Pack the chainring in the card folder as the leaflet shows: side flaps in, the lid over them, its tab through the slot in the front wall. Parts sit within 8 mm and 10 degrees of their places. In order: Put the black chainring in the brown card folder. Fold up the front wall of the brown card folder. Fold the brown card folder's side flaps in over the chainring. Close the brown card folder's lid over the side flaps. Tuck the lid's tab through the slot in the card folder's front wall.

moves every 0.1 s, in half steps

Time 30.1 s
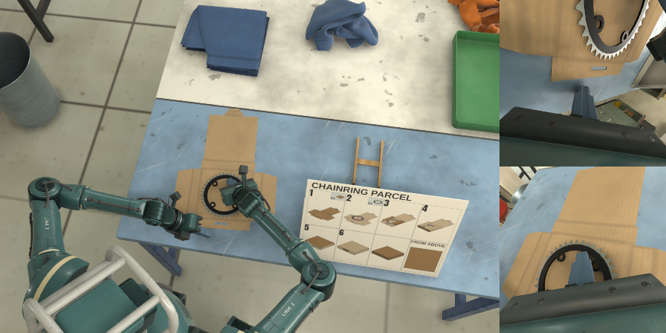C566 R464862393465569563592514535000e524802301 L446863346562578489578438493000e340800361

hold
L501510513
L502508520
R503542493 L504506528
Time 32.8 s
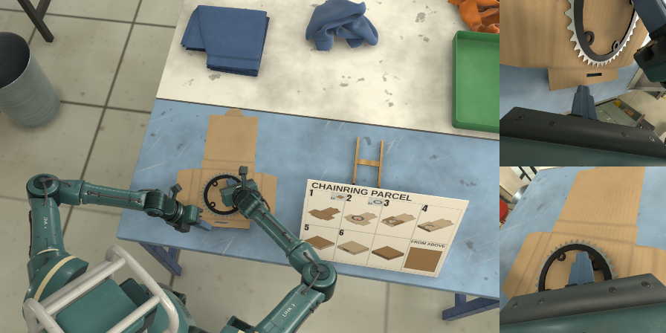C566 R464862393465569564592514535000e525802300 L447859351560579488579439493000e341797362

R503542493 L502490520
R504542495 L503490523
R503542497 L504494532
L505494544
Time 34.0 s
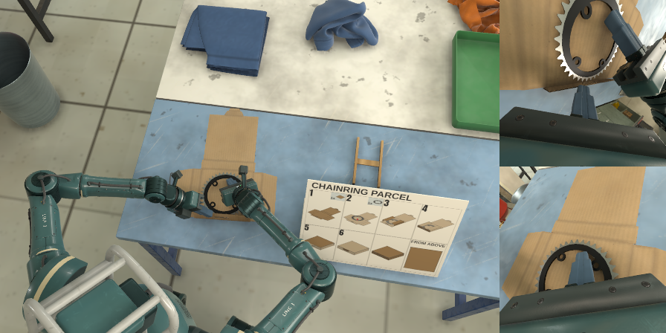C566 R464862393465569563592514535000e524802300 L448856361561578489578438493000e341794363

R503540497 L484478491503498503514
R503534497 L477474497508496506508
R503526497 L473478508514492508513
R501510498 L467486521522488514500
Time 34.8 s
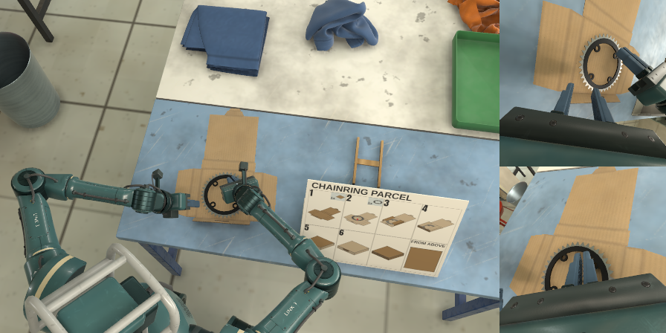C566 R467854392470572563594512532009e526797300 L433849368543587525590458490034e336788362

R575462471505522487531 L460502537536484522509
R590476467506528485500 L465508537536486522500
R590486467507534488526 L469516537536488522509
R580506471507542494500 L474526537536490522500e534510512
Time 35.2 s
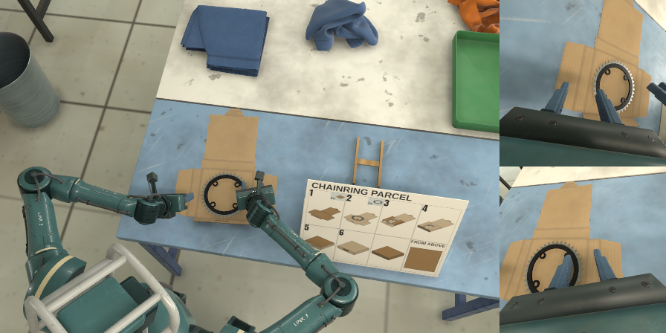C566 R483849385488571570599503515041e535796290 L427850375529583548596473490051e339789363

R567522474506550500519 L476530536538492523509e538516512
R560530477505554504500 L478530536537492525500
R552532479504552506500 L479528530534494523500
R531522487503532503500 L487516521522496514500
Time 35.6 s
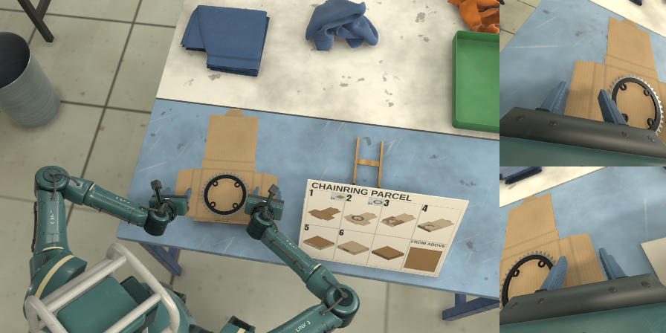C566 R497855380515568572597505475060e536803285 L422857383512569571599494490060e347793365

R510510496502512501500
hold
hold
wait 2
L501500498
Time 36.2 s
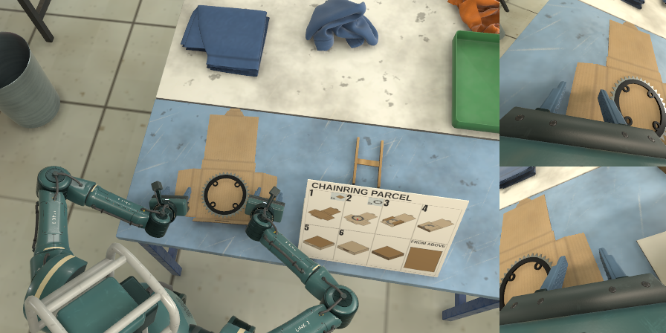C566 R497856380517568572596505473060e536805284 L421857383511568572599494491060e348794365

R498502499 L499498497
hold
hold
hold
R503512499 L504512502
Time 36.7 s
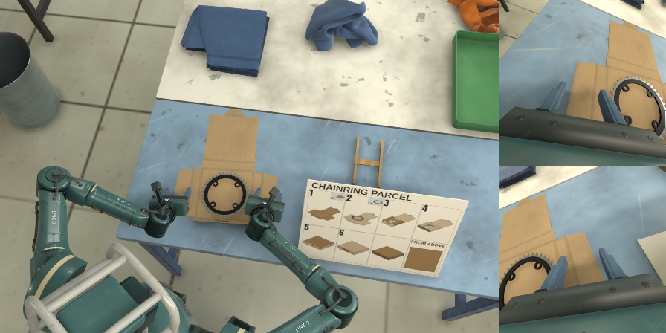C566 R497856379516568572596505473060e536805284 L421857383511568572599494491060e348794365

R505524498 L505524504500502500500
R503528499 L506528502
R497522501 L504524500500502500500
R496518500 L503518499
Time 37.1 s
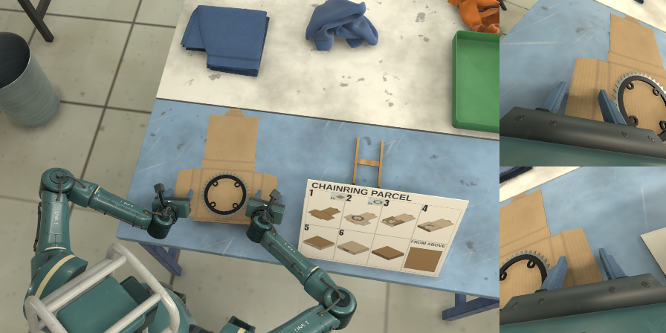C566 R497861379517568572596505473060e535807284 L422862383512568572599494489060e349796365

R497514501 L502514501
hold
R498510499 L502512501
hold
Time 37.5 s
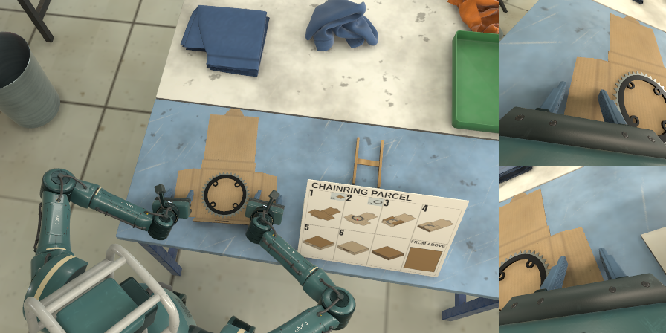C566 R497861379517567572596504473060e535808284 L422862383511567573599495489061e350797365

hold
R491508501 L509508499
R484504502 L515506500
R480504502 L520504498
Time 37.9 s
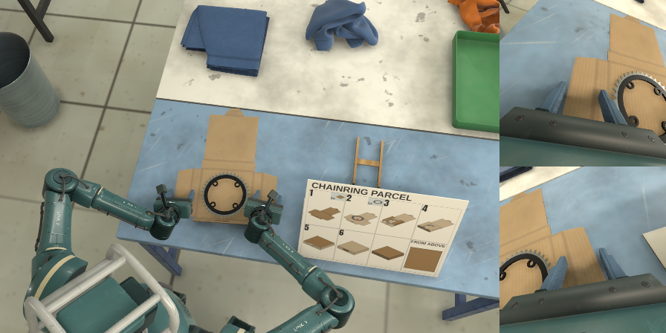C566 R497862379518567572596504473060e534808285 L423862383510567573599496490061e351797365

R480504502 L520504498497502497500
R485504500498496504500 L518504499
R483504499498492504500 L516504498
L516504498
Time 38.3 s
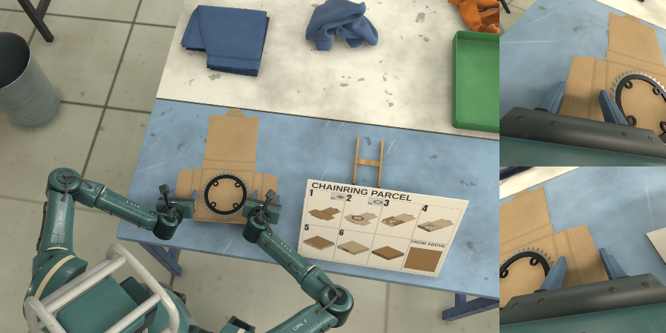C566 R495862379517568572597503474062e534808285 L425862383509568573600497491063e353797366

hold
hold
L513496499
L513490499
L514484497
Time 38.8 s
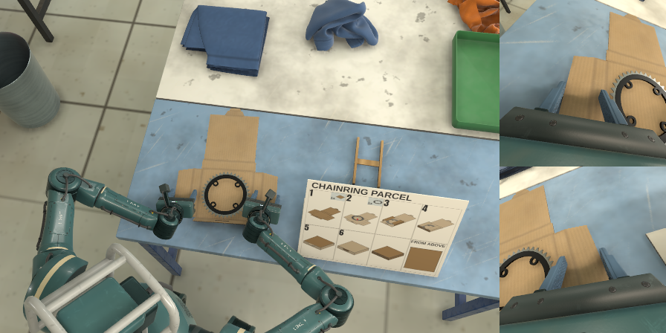C566 R495862379517568572597503474062e534808285 L425862383509568573600497491063e353797366

L514480497
L516480498
L519480497
L521480496
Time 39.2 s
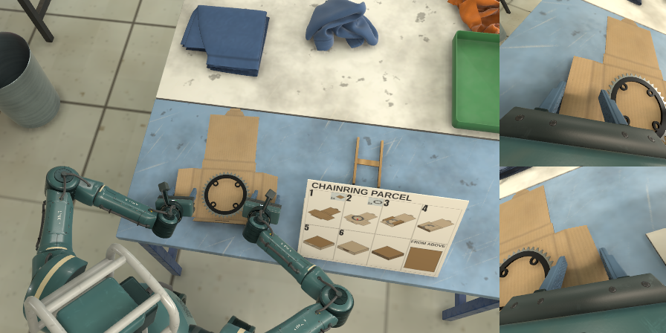C566 R495862379517568572597503474062e534808285 L425858383509568573600497491063e353795366

L523478497
L526478496
L528480495
L528484495
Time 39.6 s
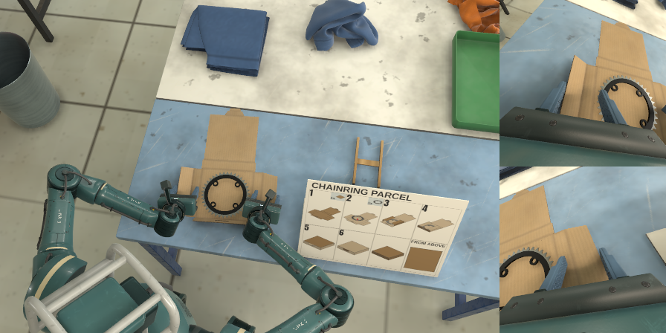C566 R494862379516568572597504475061e534808285 L429854382510568572599496490061e355794367

L527484498
L529486497
L534490497
L535496495500510500500
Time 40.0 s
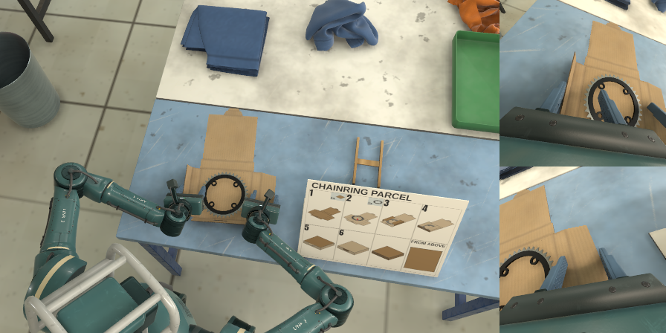C566 R494862380516568572597504475061e533808286 L435851382511568572599495489060e360794368

L536504491500520500500
L535510489500528500500
R496504500 L533514488501532498500e497492501
R496504500498502504500 L529518488501532498500
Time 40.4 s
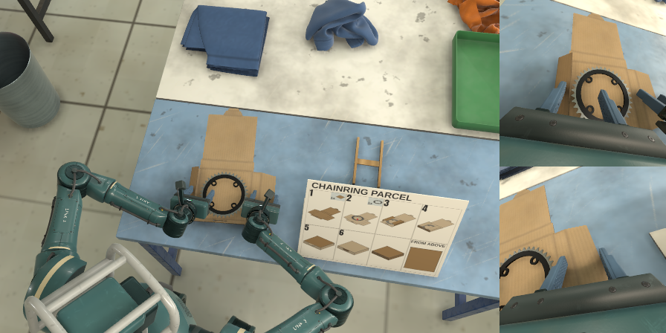C566 R494862380516568572597504475061e533808286 L442852380524568569596495472060e362793368

R497504501 L524524490500530500500
R498504499499502502500 L518528493500526500500
R500504500 L510524496498518499500
R500504500 L496506500498500499500
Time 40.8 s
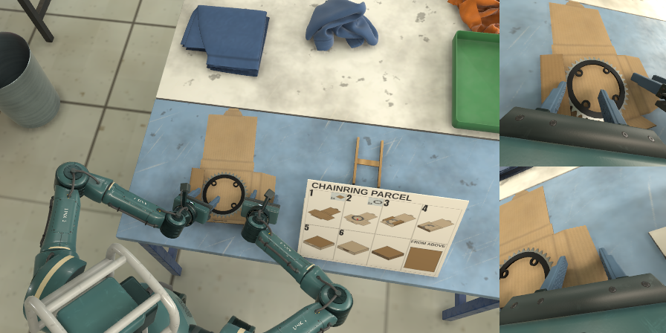C566 R494862380517568571596504474060e533808286 L446857378536568564589495455060e360793368

R502504501501502503500 L480484507500482500500
R503504499 L469480506502470496500
R503504499499500502500 L463486506505464493500
L461498501508464491500
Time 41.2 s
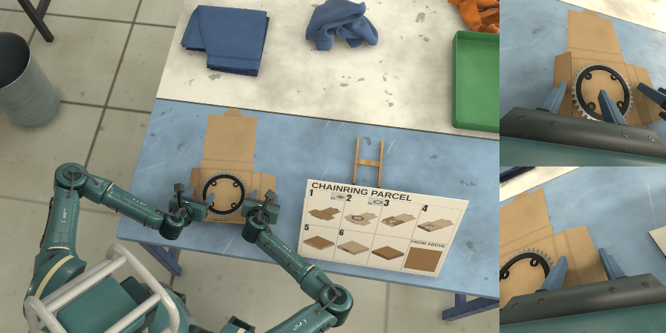C566 R494861380517568572596505473060e533808286 L440854379525566571596493472060e360794367

L461508494511468489500
L470522489512476488500
L482530486514486488500
L493530491509492493500
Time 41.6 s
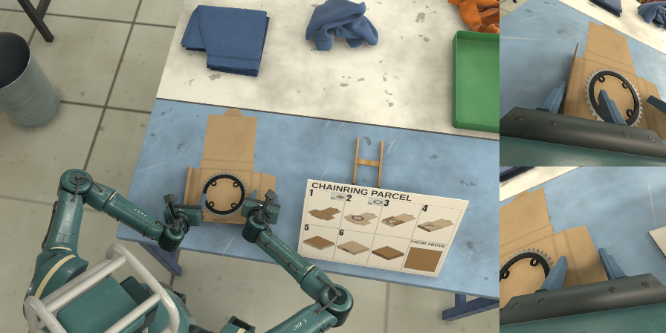C566 R494861380516568572596505473060e533808286 L434858377518558580598486488060e360802365

L502526496
L506516500
L507510499
R500504500 L512506498
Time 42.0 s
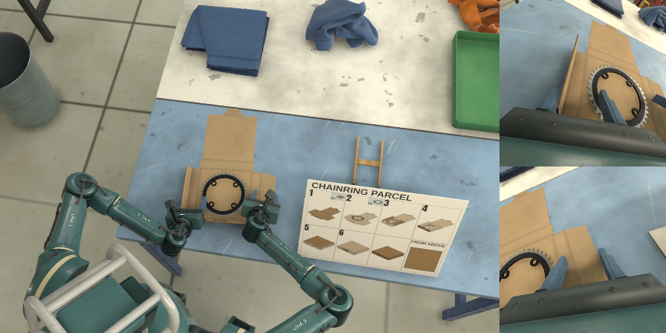C566 R494861380516568572596505473060e533808286 L434861377516556581599486490061e362804364

R498504499 L518506499
R496504500500498500500 L520504498
R494504500499496502500 L523504497
hold
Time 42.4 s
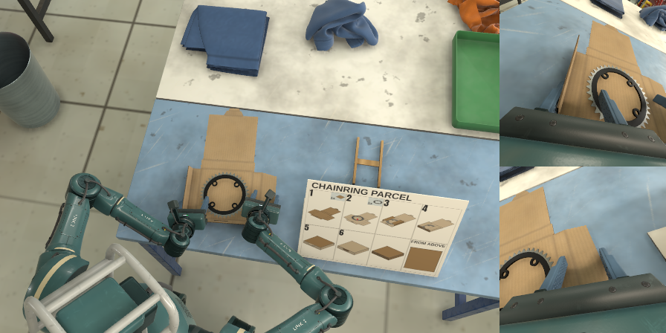C566 R495862380517567572596504474061e533808285 L436861377514556582599488491063e365805364

hold
hold
R487498499498496504500
R485490500498494504500
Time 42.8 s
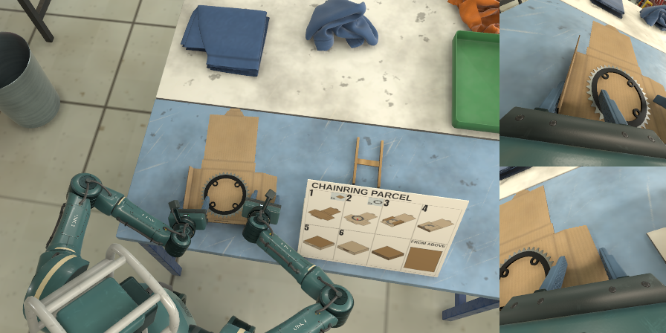C566 R495861379516568571597504474062e534808285 L436861377514556582599488491063e365805364

R483484499501494503500
R483482499501494503500
R482484501500492504500
R480482500500490504500 L512504498
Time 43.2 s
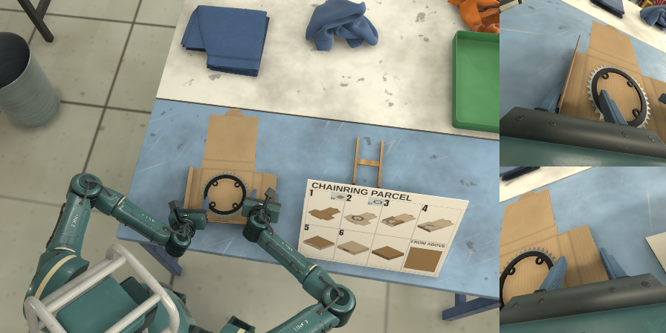C566 R494858379514568572597503477062e535806285 L436861377514556582599488491063e365805364

R477482499500490504500
R475482498500488504500
R473482497500486504500
R468482498498484504500
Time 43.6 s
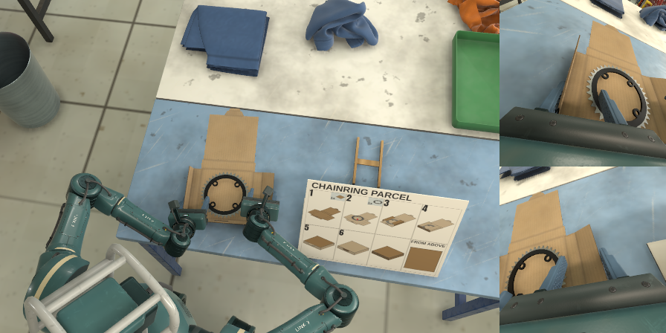C566 R491853379509567573599503484061e536804285 L436861376514556582599488491062e365805364

R466484499498486504500
R467486501498490504500
R469490502 L509504499497504497500
R466492503499496502500
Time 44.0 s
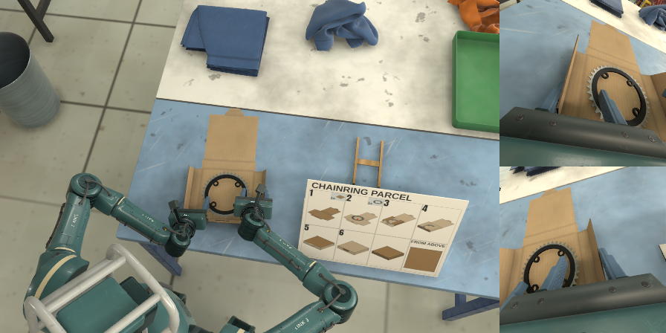C566 R485851379504568573599504490060e535802287 L436861376515556581599488490061e365805364

R464496502501490503500
R466504499501482503500
R465510496500472500500
R466514494500468500500
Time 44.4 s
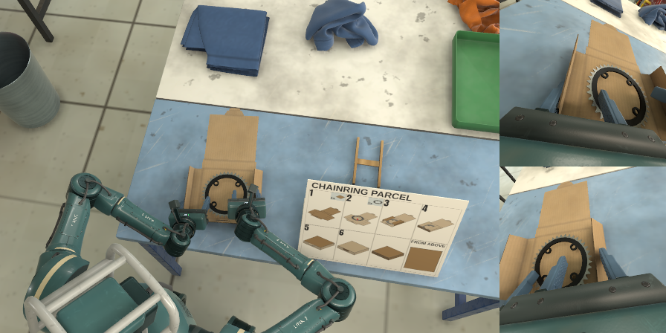C566 R477851379493568573600505505060e535802288 L436861376515556581599488490061e365805364

R469520496499468502500
R474526495499470502500 L504504500
R482528497500476500500
R491524496500482500500 L503504499
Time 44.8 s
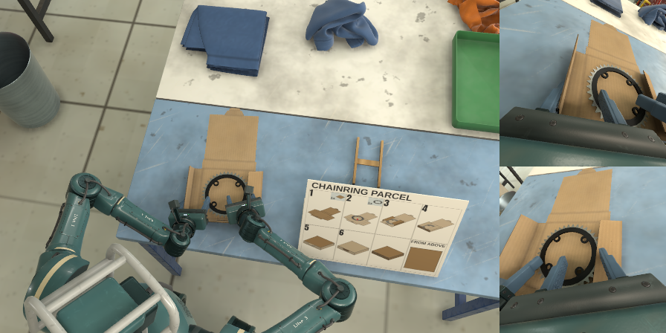C566 R472856378479568570597505524060e535801288 L436861376516556581599487490061e365805364

R504504500499500502500
R521484502499518502500 L500504500
R532480501501532503500
R538486499505536504500 L500504500
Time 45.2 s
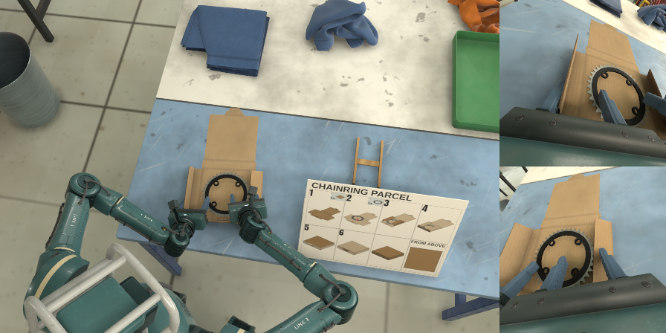C566 R477854378488567573599506511060e536802287 L436861376516556581599487489060e364805364

R538498492510536507500
R538508488514532508500
R529520484515524511500
R515526485516514509500
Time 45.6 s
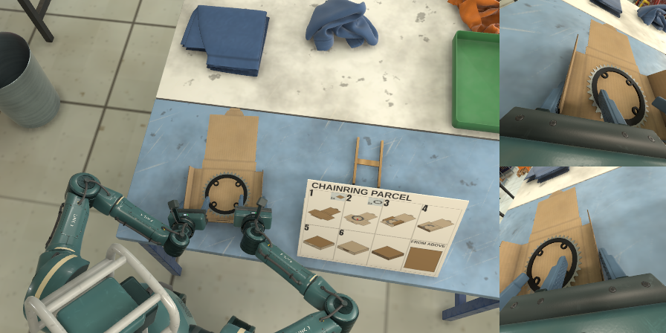C566 R484856375499559580599512492060e536809280 L436861376516556581599487489060e364805364

R504528491511506505500
R496524498504502502500
R493516501
R493510501
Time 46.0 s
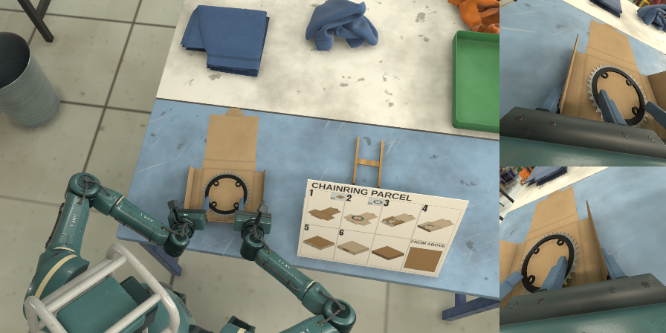C566 R483861374500557582599514490060e535814277 L436861376517556581599487489060e364805364

R490506502 L502504501
R486502503 L504504500
R481502503
R480502502 L507504499
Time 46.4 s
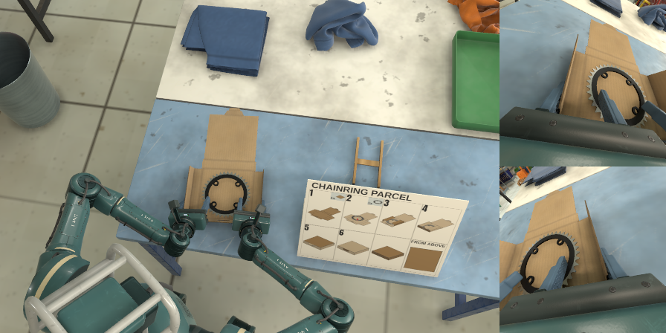C566 R483861374502557582599512489062e534815278 L436861376516556581599487490061e364805364

R480502500
R480502500
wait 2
R483502499 L509500499
R485502500 L512498498
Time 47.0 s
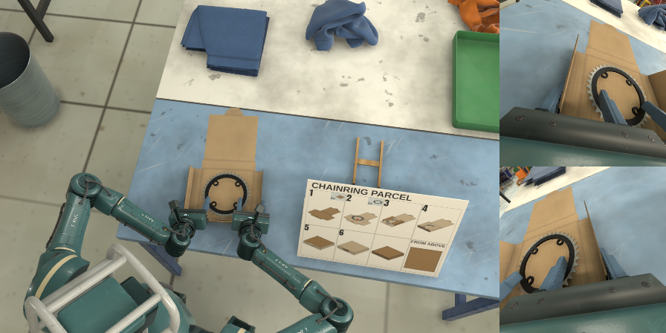C566 R482861374503557582599512488062e533815279 L436861376515556581599488490062e365805364

R487502499 L512494498
L514490497498502499500
R485502500 L514488497498502504500
L514490497500504506500
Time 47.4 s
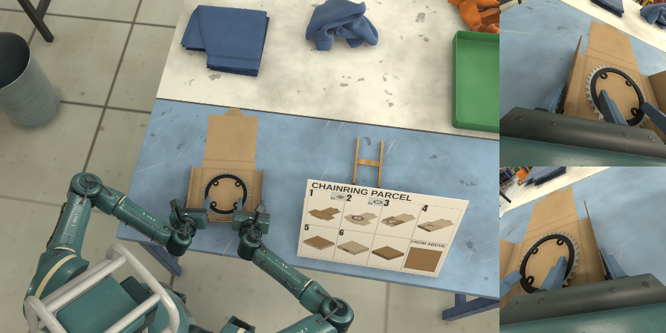C566 R483861374503557582599512489062e534815278 L437860376513557581599490491062e366804365

L514490497501504507500
R487502501 L517490496500504504500
R487502499 L519488495499508502500
R489502500 L520488493498512499500e504484506
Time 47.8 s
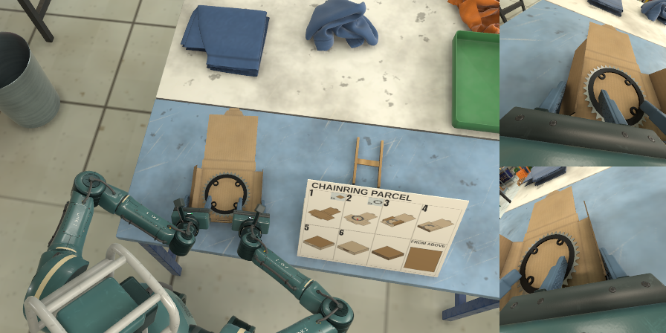C566 R483861374502557582599512489061e534815278 L438858376511557581599496490062e369803365

L523488492499518497500e497480507
L526492489499526497500
R491502501 L529498488499532497500
L531502487497536497500
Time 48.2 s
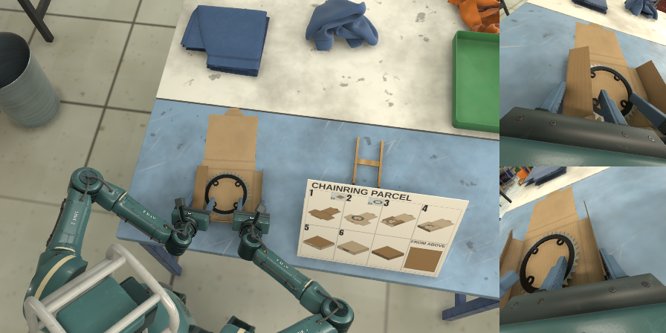C566 R483861374502557582599512489061e534815278 L442855375522556580597497475062e367799367

R492504499 L526508485497536497500
L519510486496536498500
L514514488496534500500
L508514492494528498500
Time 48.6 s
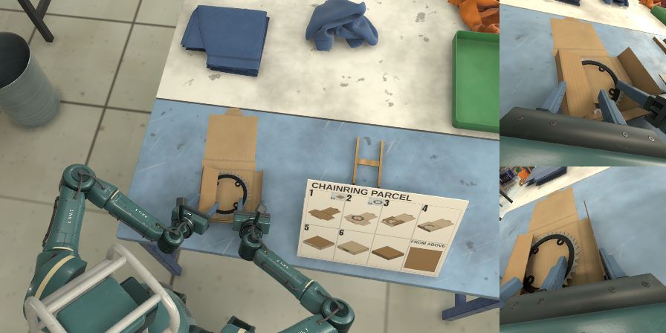C566 R483861374501556583599513490061e534815278 L446855372541557572588497453060e362796367

L500508500497504497500
L491502507498480499504
L492506509498470499500
L494510508500472500500
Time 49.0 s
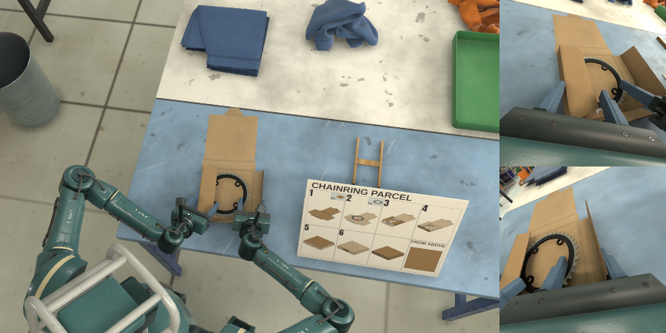C566 R483861374501556583599512490061e534815278 L445857373536557574591495459065e363798367

L497514507500476500500
L498514506499476502500
L500516506499476502500
L502516505501478503500
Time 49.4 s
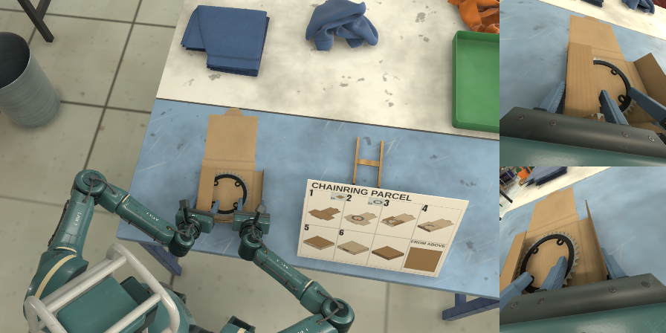C566 R483861374501556583599512490061e534815278 L444859374522557579597496476065e370803365

R491504501 L502516505501480503500
L505516504499482502500
R489504500 L509516504497488501500
R487504501 L513514501498496499500e519502497
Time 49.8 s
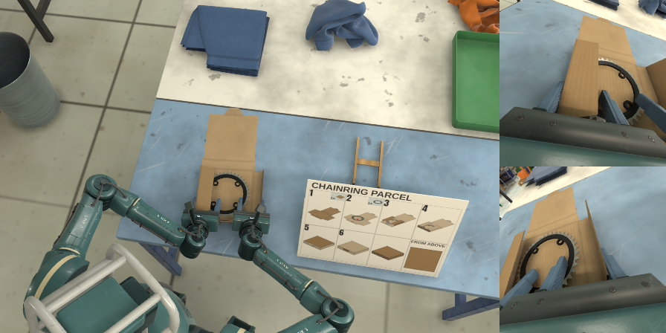C566 R482861374502556583599512490061e534815278 L444862375509557582599499490066e376806363

hold
hold
hold
R487498501 L512512498
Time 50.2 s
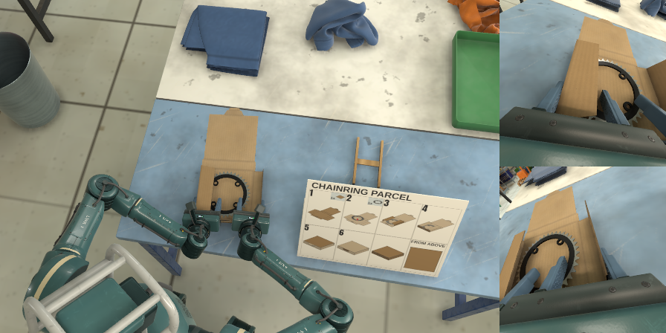C566 R482861374502557582599512489061e534815278 L445862376508556582600499491067e377806364

R487496501
R485492500
R485492500500498500500
R485492500499498497500
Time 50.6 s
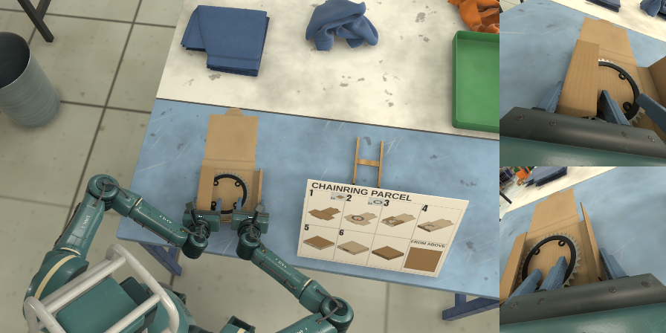C566 R482859374504557582599510488062e534814279 L445862376508556582600499491067e377806364

R485494500498496495500
R485494500498496495500
R483492499499496493500
R481490499499494497500
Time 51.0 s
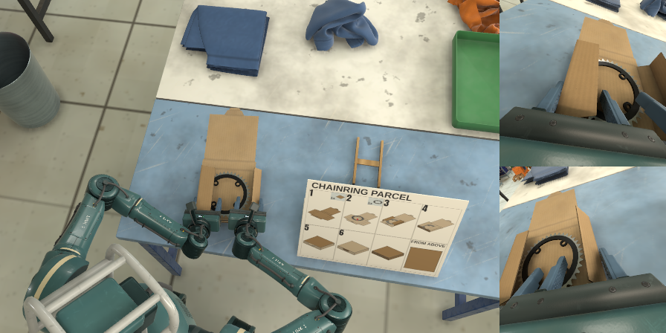C566 R481857374507557582599504489061e533814281 L445862376508556582600499491067e377806363

R479490498499488502500 L509512499
R477494497499482502500 L507512499
R476496496499476502500 L505512498
R476494496499470502500
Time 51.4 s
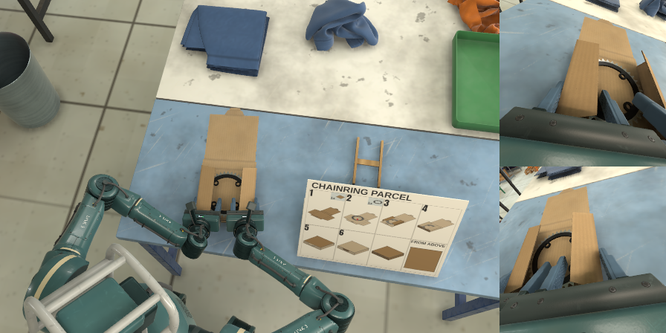C566 R477856374495557582600504502060e534811281 L445862376509556582600498491066e377806364

R474496494499468502500 L503512499
R477500492499466502500
R481502494500466500500
R485502494500468500500
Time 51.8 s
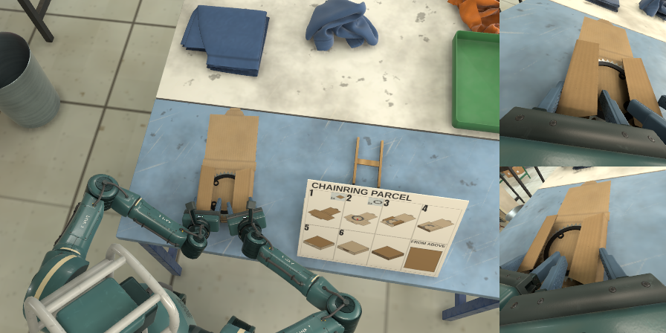C566 R472855372476557578596505526060e538806280 L445862376509556582600498490066e377806364

R487504495499470502503 L503510499496504498504
R497498497499482502500 L500502500
R505490498500496500500 L493494501
R513476501500508500500 L481490503498500499500
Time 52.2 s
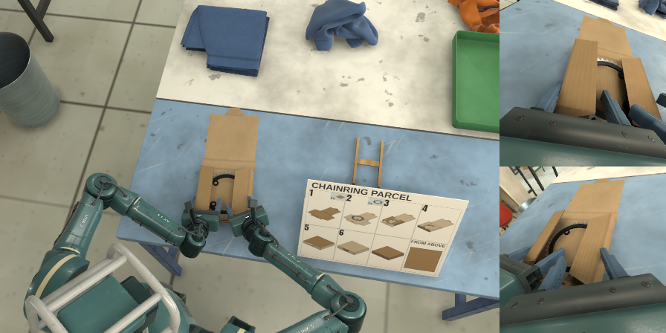C566 R472854372468557576593505535064e540801280 L444861376510557581599498489070e376805364

R518462503500518500500 L475484502
R522452505500526500500 L476466501
R520450504500526500500 L482444501500502500500
R514468504500518500500 L492428499499512497503
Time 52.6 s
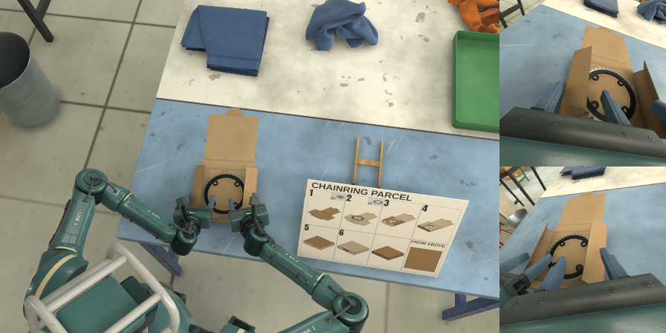C566 R476844372481557580598505519063e541799279 L440852376511557581599497488070e370801366

L498426495500520496500
L498452495500516496500
L501482498501506498495
R500500500
